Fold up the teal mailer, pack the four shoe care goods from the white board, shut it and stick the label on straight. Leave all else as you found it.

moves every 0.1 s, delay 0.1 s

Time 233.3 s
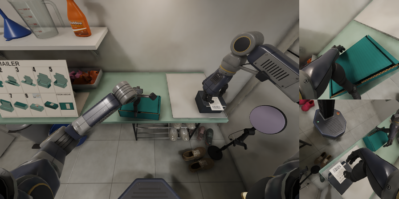C549 R575603335544588518417547470030t515524624i524569625m506569625r490541566l479539560e616562277 L485632349500600500488500401096t515536606i521370607m504369608r488369605l469375583e417612288 E500549

R507501496500482499500e502493496
R506500496500482499500e502495496
R506500496500482499500e501492497
R506501496500483499500e503489493
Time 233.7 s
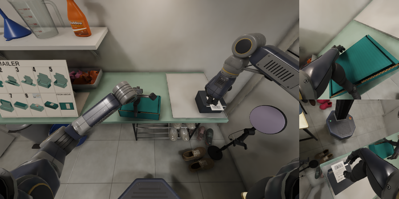C549 R578603334540587528428549451030t515524624i524569625m506569625r490541566l479539560e617559275 L484632349500600500488500401096t515536606i521370607m504369608r488369605l469375583e417612288 E500549

R506502495500483499500e502493495
R505502496500482499500e502499496
R506502496500482500500e503502495
R506502496500482500500e503503495
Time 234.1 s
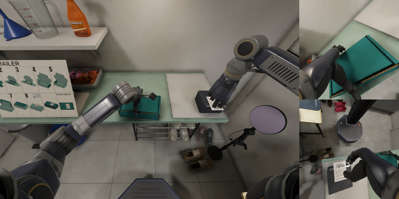C549 R580604333532587538444550434030t515524624i524569625m506569625r490541566l479539560e618556272 L484631349500600500488500401096t515536606i521370607m504369608r488369605l469375583e417612289 E500549

R505502496500482500500e502496495
R504503496500482500500e502489493
R504502496500482499500e502492494
R504502496500482499500e501499497
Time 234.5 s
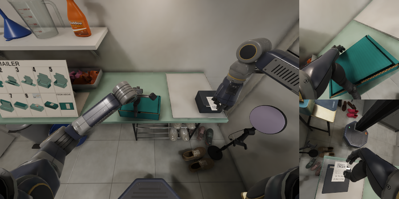C549 R583606332518587546467550420030t515524624i524569625m506569625r490541566l479539560e619554269 L484632349500600500488500401096t515536606i521370607m504369608r488369605l469375583e417612288 E500549

R504502496500482500500e502502496
R504503496500482500500e503502494
R504503496500484500500
R502501497500490500500
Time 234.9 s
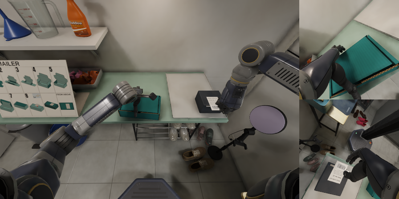C549 R584607331507587549488550414030t515524624i524569625m506569625r490541566l479539560e620554266 L484631349500600500488500401096t515536606i521370607m504369608r488369605l469375583e417612288 E500549

hold
hold
hold
hold
hold
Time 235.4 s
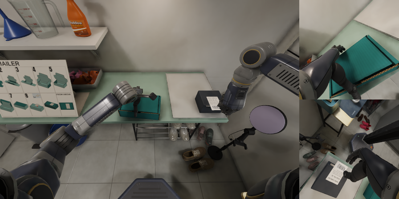C549 R585607330501587550498550413030t515524624i524569625m506569625r490541566l479539560e621554265 L484631349500600500488500401096t515536606i521370607m504369608r488369605l469375583e417612289 E500549

R499499499 L499500499
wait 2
L499499499
R499499499
R499501499 Lt500497504i500504504m500504504r500504504l501503504
R500512500 Lt500489509i500512510m500512510r500512510l503510511
R502524501500499500500 Lt500488509i500512510m500512510r500512510
R503530502e501516501 Lt500490507i500512509m500513509r500512509l502510510
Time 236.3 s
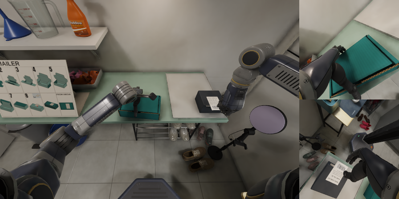C549 R585609330501587550498550413030t515524624i524569625m506569625r490541566l479539560e621556265 L484631349500600500488500401096t515533610i521374611m504373612r488373609l470378587e417612288 E500549

R503530503501499500500e501513500 Lt500498503i500499499m500503502r500501500
R501522508 Lt500495502i500508503m500502500r500504501
R500512513 Lt500483507i500513505m500505500r500505502
R499503516 Lt501472509i499520507m500509501r500504502
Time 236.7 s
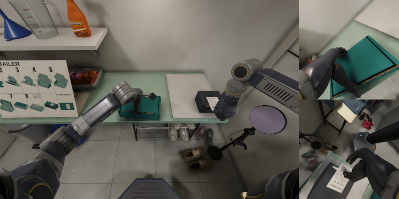C549 R586622333500586550499550414030t515524624i524569625m506569625r490541566l479539560e621562266 L484631349500600501488501401096t515527615i521379615m504381618r488380614l472388597e417612288 E500549

R498497516 Lm500509501r500504502
R498491511t500500501 Lt501471508i499521507m500512504r500504502l500505503
R498486504
R498489500
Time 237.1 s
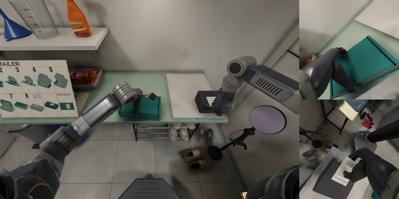C549 R586622339500586550499550414030t515524624i524569625m506569625r490541566l479539560e619562272 L484631349500600501488501401096t515522617i521384617m504384618r488383615l472388597e417612288 E500549

R499496499 Lm500512503r500505502
hold
Lt500475507i500519507m500511503
Lt500477506i500518506m500510502
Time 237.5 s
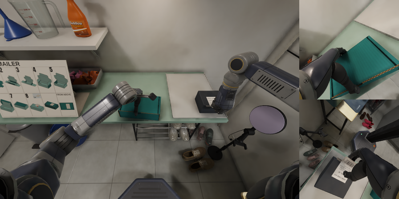C549 R585619340500586550499550414030t515524625i524569625m506569625r490541566l479539560e618561272 L484631349500600501488501401096t515521618i521385618m504385620r488385616l472393600e417612288 E500549

Lt500479506i500516506m500509502r500503501
Lt500481506i500515506m500508502
Lt500483505i500514505
Rt500506499i500497500m500496500 Lt500485505i500513505m500507502r500502501
R499500497t500507500i500496501m500495500 Lt500487505m500506502
R499501496i500496500m500495500 Lt500488504i500512505
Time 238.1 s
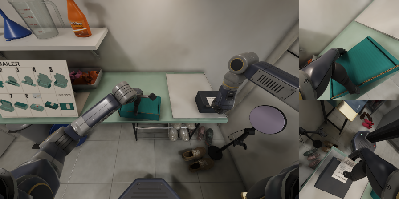C549 R586619339500586550499550414029t515525625i524569625m506569625r490541566l479539560e618561272 L484631349501600502488502401096t515522618i521384618m504385620r488385616l472393600e417612288 E500549

R500501496t500504500i500495500m500495500 Lt500489503i500511504
R500500495t500505500i500494500m500495500 Lt500491503i500510504m500505501
R500500495t500505500i500495500m500495500 Lt500493502
R500500495t500505500i500494500m500495500
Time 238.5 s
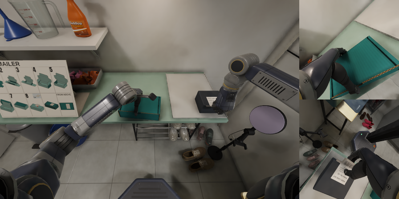C549 R586620338500586551499551414016t515532625i524563626m506562626r490541566l479539560e619562271 L484631349500600502488502401096t515521618i521384618m504385620r488384616l472393600e417612288 E500549

R500501496t500505500i500494500m500495500
R499500496t500505500i500494500m500495500e501497498 Lr500503501
R499500497t500505500i500494500m500495500
Rt500505500i500495500m500494500
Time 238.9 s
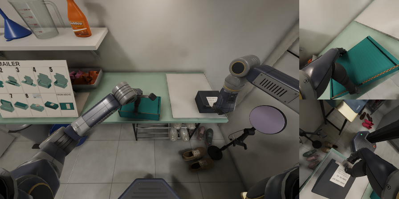C549 R586621336500586550499550414003t515538625i524556626m506556626r490541566l479539560e620562269 L484631349500600502488502401096t515521618i521384618m504385620r488384616l472393600e417612288 E500549

Rt500505498i500497499m500498499r500500499l500500499
Rt501510496i499496498m500498498r500500497l500500498
R499499500t501514494i498496497m500497497l501500497 Lt502495502i500508503m500505501r500502501
R499492502t501513495r500500497 Lt499498501i500503501m500501500r500501500
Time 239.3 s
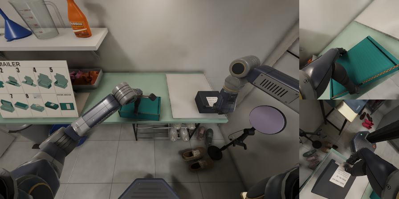C549 R586621336500586551499551414000t515539625i524552626m506553625r490541565l479539559e620562269 L484632349500600502488502401096t515521618i521384618m504385620r488385616l472393600e417612288 E500549

R499485506t501512496i499495498m500495498r500500497l501501497 Lt499501500i500499500m500499500r500499499l500499499
R498480509501499500500 Lt499502499i500498499m500498499r500498498l500498498
R498477512503500500500r500500497l500500498 Lt505504498i500497498m500497498r500496498l500496497
R497471512504501500500r500500497l500500498e495486507 Lt500504497i500497497m500496496r500496497l500495497
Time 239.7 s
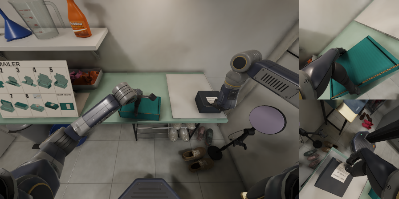C549 R586615339500586551500551414000t515541624i524552625m507552625r490541562l479540556e619559271 L484632349500600501488501401096t515523617i521381617m504383619r488383615l472392599e417612288 E500549

R495468510503503500500e493483509 L499497499t499510492i500490491m500490491r500492494l499488490
R490476506502509500500r500501497l500501498e493487509 L498481499t496509490i500492493m500491493r500492494l499490492
R484488501501516500500 L496466498t499506494i500495495r500493494l498491491
R482495499501519499500 L493464496503504498500l499495495
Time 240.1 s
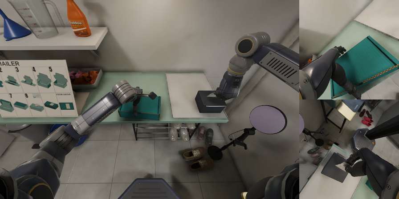C549 R584604343502584554496554416000t515541624i524552625m507552625r491540559l479540554e616553274 L484630349500600500488500401096t516531612i521375611m504376613r488377611l472384593e417611290 E500549

R482499499500518500500r499501498l500501498 L489471494506508496500
R482500499500518500500 L484483494508511495500
R482499500500517500500e492497511 L485493494509511494500
R489499500500511500500 L490497495506507496500
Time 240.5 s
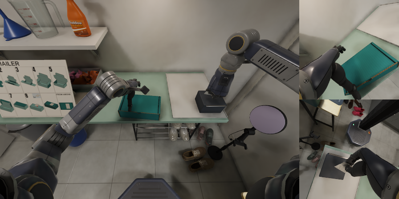C549 R576602344519584551471555421000t515541624i524552625m507552625r490542556l478542551e614552279 L480616347505600508478509403096t515534608i521373609m504372611r488372606l470377586e412609287 E500549

hold
R500500499
hold
hold
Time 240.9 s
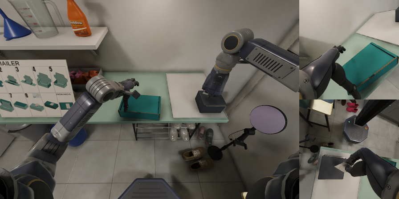C549 R574602344524584549464555424000t515541624i524552625m507552625r490542556l478542551e612551280 L478615347509599512473515405096t515534608i521373609m504372611r488372606l470377586e409612282 E500549

hold
R493499500500508500500 L493500496504506497500t500496504i500504503m500505504r500504504l501505505
R486499500500515500500 L486499493508511495500
R482499500500518500500 L482498492510513494500t500496504i500503503m500505504r500504504l501504504e487516459
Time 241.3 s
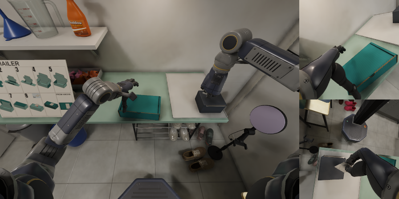C549 R572602344527584547458554427000t515541624i524552625m507552625r490542556l478542551e612551281 L476615346513598515467519407096t515533610i521374610m504375612r488373608l471379588e408614279 E500549

R482499500500519500500 L482497493510513494500t500497503i500503503m500505504r500505504l501502502e490514459
R483500500500519500500 L483497493510513493500t500497502i500503503m500505504r500505504l501501502e494513461
R484500500501518500500 L484497494510513493500i500504503m500505503r500506504l501502503
R484499500501518500500 L484498494510513494500t500497501i500504503m500505503r500505504l500503503
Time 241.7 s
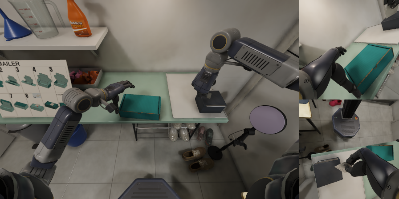C549 R566602344538584539441554440000t515541624i524552625m507552625r490542556l478542551e608551286 L470615344524594525455534418096t515529614i521378613m504380617r488379613l472382591e404621262 E500549

R483499500500518500500e490496510 L483497493510513494500i500504503m500505503r500505504l500505504
R484500500500519500500e489494510 L482497493509513494500t500497502i500504503m500504503r500505503l500504504
R484500501500519500500 L482497494509513494500t500496503i500504503m500504503r500507504l500504504
R484500501500518500500 L483498494510513494500t500496503i500505503m500504503r500507503l500504503
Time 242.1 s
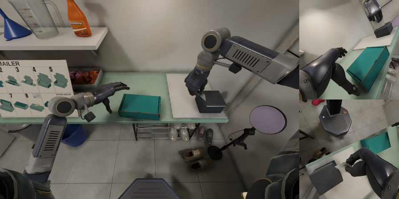C549 R559602344549584525426555462000t515541624i524552625m507552625r490542556l478542551e605549290 L462613342540585533443552436096t515525615i521383617m504386621r488386618l472387596e404624249 E500549

R485500501500518500500 L483498494510513494500t500495503i500505503m500505503r500505503l500504503
R485500500501518501500 L483497494510513494500t500496502i500505503m500505503r500505502l500507505
R484500500501518501500 L484496494509512494500t500496502m500505502r500504501l500507504
R484500500500518500500t502511496r500501500e489496508 L490497496506508496500t500497502i500504503m499505501r500505501l500505503
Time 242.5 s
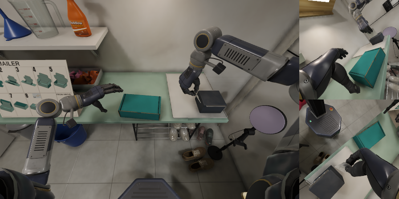C549 R552602344553584511418554483000t515541624i524552625m507552625r490542556l478542551e601549293 L455612340555576536438566457096t515520619i521389621m505392625r488393621l472395602e406626245 E500549

R484501501500519500500e489496508 Lt500495503i500504503m499505501r500506500
R484500501500519501500e490497507 Lt500495503i500506503m500505500r500506500l500499500
R485500500500518501500 Lt500494503i500507503m500505500r500505500
R485500501500518500500 Lt500494502m500504500r500505500l500503501
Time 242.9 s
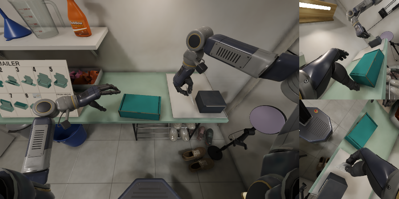C549 R546603345554584497416554504000t515541624i524552625m507552625r490543556l478542551e596547296 L454611339558573536438569462096t515515622i521393624m504397626r488399621l472398604e407626245 E500549

R484500501500518500500 Lt500494502m500505500r500506500l500504502
R484500502500518501500 Li500506500m500505500r500505500l500505502
R484500501500519501500e490498506 Lt500493501m500505500r500505500l500505502
R485501501499519501500e489496506 Li500504500m500505500r500505500l500505502
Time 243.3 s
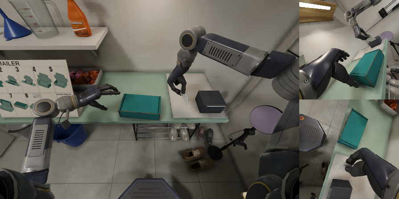C549 R539603345551584482420554527000t515541624i524552625m507552625r490543556l478542551e592547299 L454611339558573536438568462093t515509624i521399626m504403625r488406621l473404607e406626245 E500549

R486501501499518501500 Li500504500m500505500r500505500l499506501
R485501500500518501500 Lt500497500i500505500m500505500r500505500l499505500
R485501500500518500500 Lt500497500m500505500r500505500
R485502500500518500500 Lt500496500i500504500m500505500r500505500l500500499
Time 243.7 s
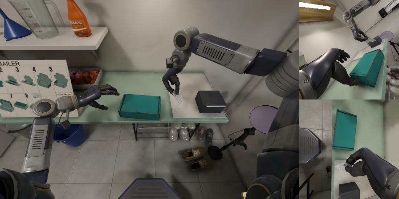C549 R531604345541585466432553550000t515541624i524552625m507552625r490543556l478542551e588546301 L454611339558573536438568462079t515502625i521407626m504410625r488412621l473415610e406626245 E500549

R485502501500519501500 Li500505500m500505500r500505500l500503500
R485501501500519501500e491498504 Lt500497500i500505500m500505500r500505500l500506500
R485501500500518501500e490496504 Lt500497500i500505500m500505500r500505500l500505500
R486501499500518501500e492497503 Lt500497500i500505500m500505500r500505500l500504500
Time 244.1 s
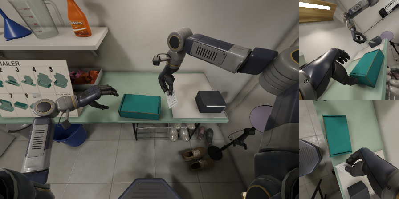C549 R523605346529585456448553567000t515541624i524552625m507552625r490543556l478542551e585546303 L454611339558573536438568462069t515498625i521413625m504416625r488418621l472419609e406626245 E500549

R486501499500518501500 Lt500497500i500505500m500505500r500505500l500505500
R485501500500518501500 Lt500497500i500505500m500505500r499505500
R485501500499519501500 Lt500497500i500505500m500505500r499505500l500504500
R484501500499519501500 Lt500496500i500505500m500505500r500505500l500505500
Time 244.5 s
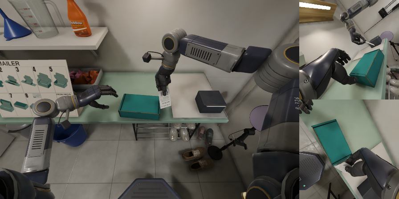C549 R516605346515585449468553578000t515541624i524552625m507552625r490543556l478542551e581545305 L454611339558573536438568462059t515495625i521419625m504422625r488424621l472425609e406626245 E500549

R482502500500518500500e488498504 Lt500496500i500505500m500505500r500505500l500505500
R478503499500518500500e484497505 Lt500496500i500505500m500505500r500505500l500505500
R473503500500517501500e481499506 Lt500495500i500505500m500505500r500505500l500505500
R464506502500512501500e471503509 Lt500495500i500505500m500505500r500505500l500505500
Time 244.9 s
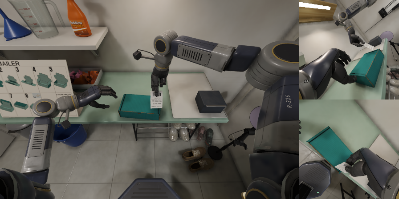C549 R506607346500584446490554584000t515541624i524552625m507552625r490543556l478542551e576544307 L454611339558573536438568462049t515490625i521425625m504428625r487431621l472430609e406626245 E500549

R460507504500507500500 Lt500494500i500505500m500505500r500505500l500505500
R473505503 Lt500493500i500505500m500505500r500505500l500506500
Lt500493500i500505500m500505500r500505500l500506500
Lt500493500i500505500m500505500r500505500l500506500
